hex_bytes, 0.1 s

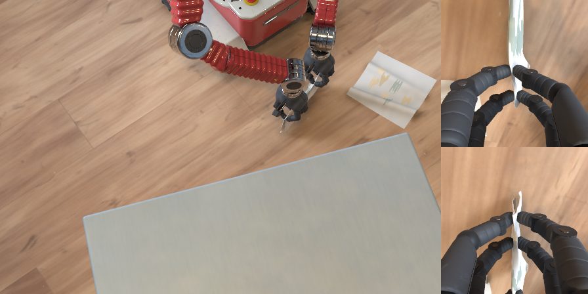R 102 2049 1064, 0 100 0, -81 0 58, 0, tips 18 -6 148, 18 10 148, -18 7 148, -18 -8 148. L 192 2049 1190, 0 100 0, -81 0 59, 0, tips 18 4 148, 18 -11 147, -18 -6 147, -18 10 148. Camera 2164, -5 91 42, 100 6 0

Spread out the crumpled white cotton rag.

80285D867800800800FFF8008008008008008008008008008008008007F8864874800800800FFF800800800800800800800800800800800800
